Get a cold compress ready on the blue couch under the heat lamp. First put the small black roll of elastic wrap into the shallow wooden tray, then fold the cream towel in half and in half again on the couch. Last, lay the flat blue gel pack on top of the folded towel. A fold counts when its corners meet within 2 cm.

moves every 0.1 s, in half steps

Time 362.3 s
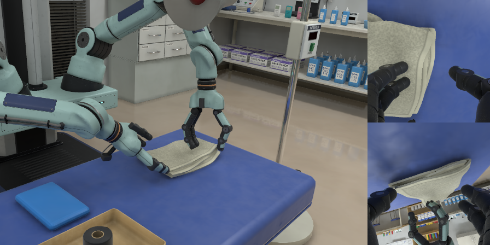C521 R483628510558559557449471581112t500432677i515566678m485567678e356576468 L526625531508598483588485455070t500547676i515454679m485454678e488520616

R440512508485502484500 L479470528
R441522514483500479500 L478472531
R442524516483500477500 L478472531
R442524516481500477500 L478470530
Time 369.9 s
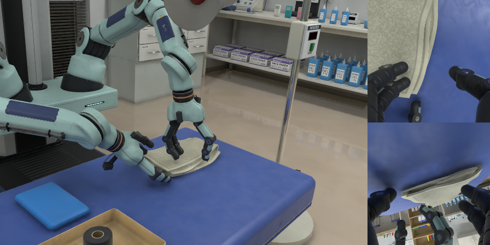C521 R486633505556559558449469580113t500431676i515566678m485567678e359578469 L513626510519598505588485455070t500547676i515455678m485455678e473528586

R483496494t500501500 L500488564477504511500
R479494493t500501500 L501484577474502514500
R475494492 L506484590474500514500
R472496495497500497500 L512482600481496512500
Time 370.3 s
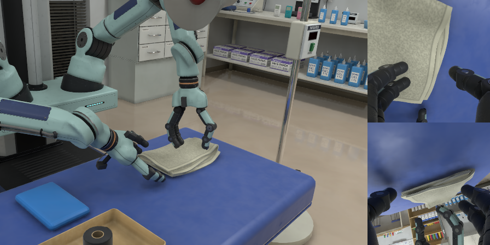C521 R481632504556559558449469580112t500432676i515566678m485567678e355577468 L513623527511598486589484457070t500547676i515455678m485455678e481516610

R469498498494500492500 L516478607490490508500
R468500504487502484500 L522478611497486503500
R467502510484502482500 L523480611500486502500
R465502516481502479500 L523480611501484502500
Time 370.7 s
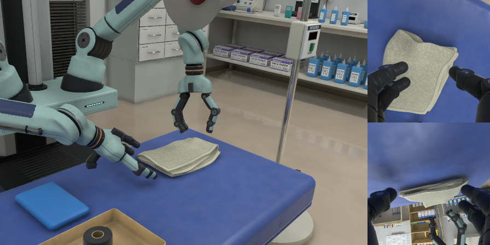C521 R474632505563558552448483583112t500432676i515566678m485567678e344576466 L518618550511598483593484466070t500547676i515455678m485455678e482506630

R468504519481500477500 L523478611501484502500
R470506521485500480500 L523478611502484500500
R474508522489500485500 L523480611502484500500
R476506523494500492500 L524480609500484500500
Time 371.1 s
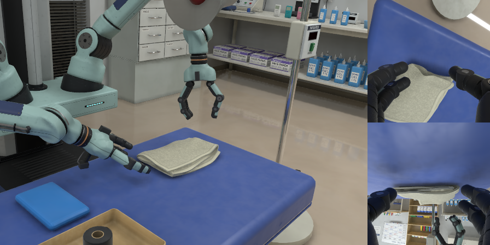C521 R469633509571554545447499585112t500432676i515566678m485567678e334576466 L523614573512598485596485477070t500547676i515455678m485455678e477498646

R478506523497500495500 L524478609500484500500
R480508524 L524478609502484500500
R482510520500500500500 L522480602502486500500
R491506512 L512488565
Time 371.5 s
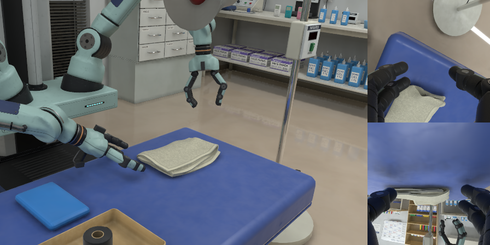C521 R465635514571554545447500585112t500432676i515566678m485567678e331574466 L528610595514598486598484488070t500547676i515455678m485455678e469493658

R497502505 L504496524500496502500
hold
L500500498502500500500
hold
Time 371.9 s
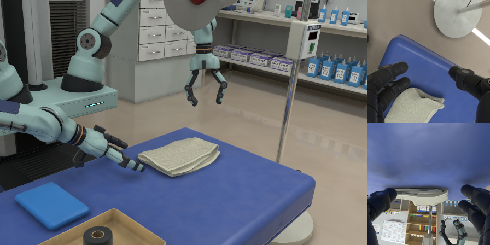C521 R465635514571554545447500585112t500432676i515566678m485567678e331573466 L528609596513598487598485488070t500547676i515455678m485455678e469492660

hold
R485470484t500496500i500504500m500504500
R470444464500502502500t500494500i500506500m500506500e452480502
R456440446501512513500
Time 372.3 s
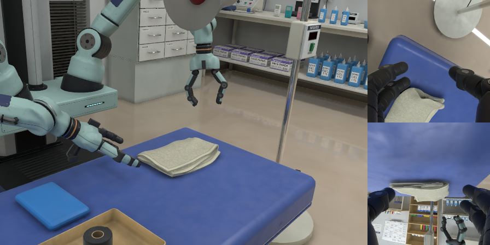C521 R461628509571555543448499586121t500428676i515571679m485571678e327571466 L528609596513598487598485488070t500547676i515455678m485455678e469492660

R453456441503524521500 L500500500
R454470437503534530500e475384518
R457486435503538536500e492378525
R460492436505540538500e509378531
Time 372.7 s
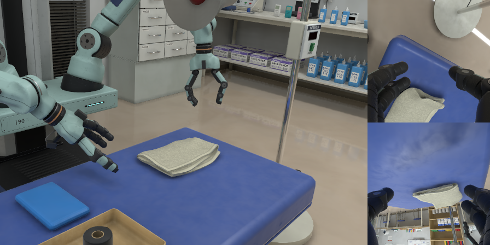C521 R451623495566569528472488595124t500426676i515572679m485572678e321549469 L528609596513598487598485488070t500547676i515455678m485455678e469492660

R460492436502542540500e520386536
R458492436502542540500e525396539
R458494436502542540500
R461494434503542538500
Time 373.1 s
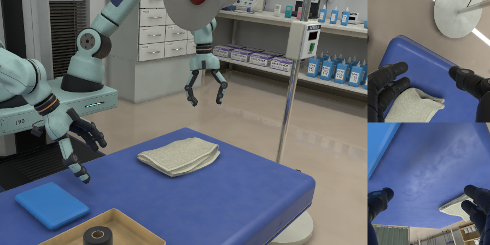C521 R443622483553583514502482598124t500426676i515572679m485572678e325528477 L528610596513598487598485488070t500547676i515455678m485455678e469492660

R463492435502542540500
R461492434502542540500
R463494435502540540500
R461496432502540540500
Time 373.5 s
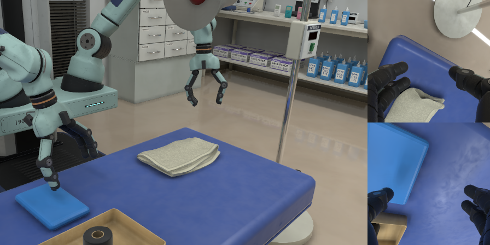C521 R433621468528596503540485590124t500426676i515572679m485572678e333517482 L528609596514598487598485488070t500547676i515455678m485455678e469492660

R463496433502542540500
R463496435502542540500e557504502
R464498439503538538500
R477500461502524525500
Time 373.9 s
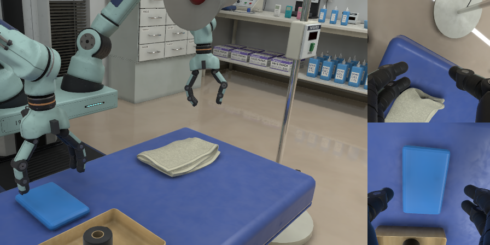C521 R424620455504600501566497575124t500426676i515572679m485572678e343517483 L528610596514598487598485488070t500547676i515455678m485455678e469492660

R493500486
hold
R500502500
hold
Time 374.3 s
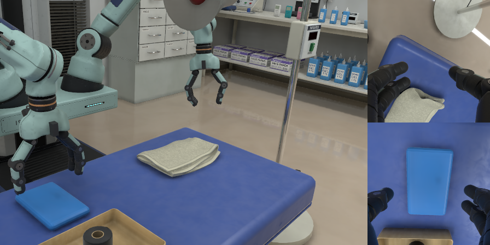C521 R424620454501600501567498574124t500426676i515572679m485572678e346518483 L528609596513598487598485488070t500547676i515455678m485455678e469492660

R502518500
R503548503
R503566503500498500500
R501564502
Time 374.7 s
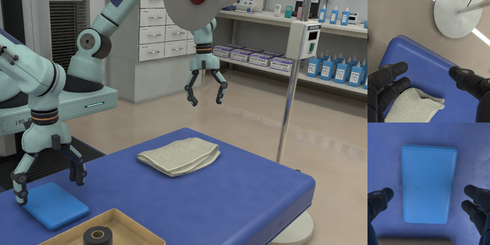C521 R425630454501600501567498574124t500426676i515572679m485572678e348522481 L528609596513598487598485488070t500547676i515455678m485455678e469492660

R500554502
R500550500
R500536500
hold
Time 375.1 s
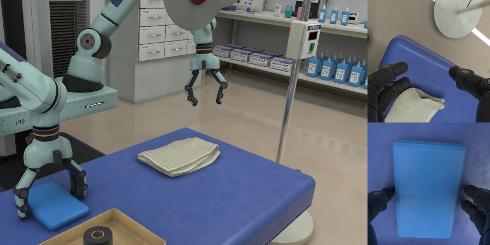C521 R425638455501600501567499574124t500426676i515572678m485572678e350526478 L528609596513598487598485488070t500547676i515455678m485455678e469492660

hold
hold
R500504500t500506501i500498500m500497500
Rt500510501i500494500m500493500
Rt500513501i500491500m500490500
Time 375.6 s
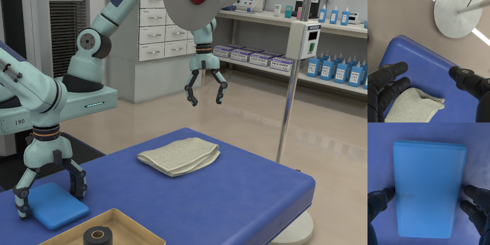C521 R425638454501600500567499574118t500428676i515570678m485568678e350526479 L528609596513598487598485488070t500547676i515455678m485455678e469492660

Rt500512500i500489500m500489500
Ri500488500m500489500
Rt500507500i500488500m500488500
R498506500t500507500i500488500m500488500
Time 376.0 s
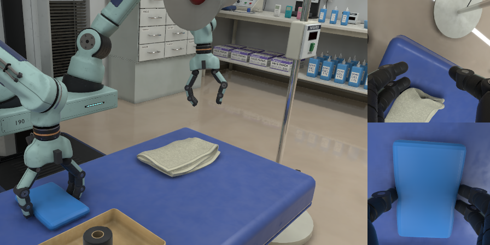C521 R425638455501600501567499574099t500436676i515558678m485556678e350526479 L528609596513598487598485488070t500547676i515455678m485455678e469492660

R498506500t500508500i500488500m500488500
Rt500510500i500488500m500488500
Rt500511500i500488500m500488500
Rt500511500i500488500m500488500
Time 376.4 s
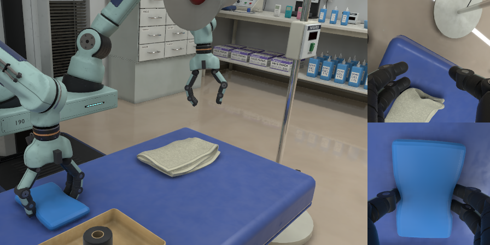C521 R425638455501600501567498575081t500444676i515548678m485546678e350526479 L528609596513598487598485488070t500547676i515455678m485455678e469492660

Rt500511500i500488500m500488500
Rt500512501i500488500m500488500
Rt500512501i500488500m500488500
Rt500512500i500488500m500488500
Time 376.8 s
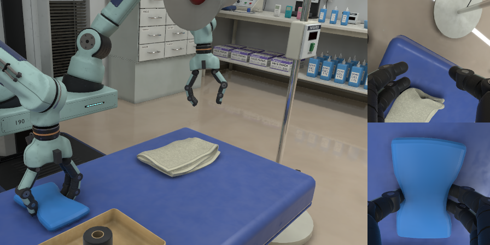C521 R425638454501600501567499575064t500451677i515538678m485537679e350526479 L528609596513598487598485488070t500547676i515455678m485455678e469492660

Rt500499500i500488500m500487500
Rt500498500i500487500m500487500
Ri500486499m500486499
Rt500500499i500486499m500485499
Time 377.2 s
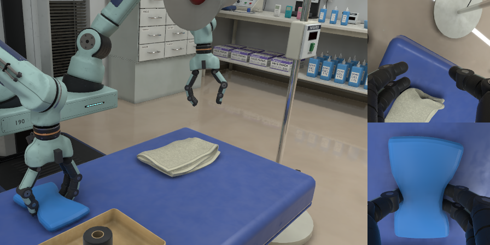C521 R425637455502600501566498575059t500448677i515529679m485529679e349526479 L528609596513598487598485488070t500547676i515455678m485455678e469492660

Ri500485499m500485499
Rt500506499i500495498m500494498
Rt500520498i500488495m500487495
Rt500531495i500481492m500480492
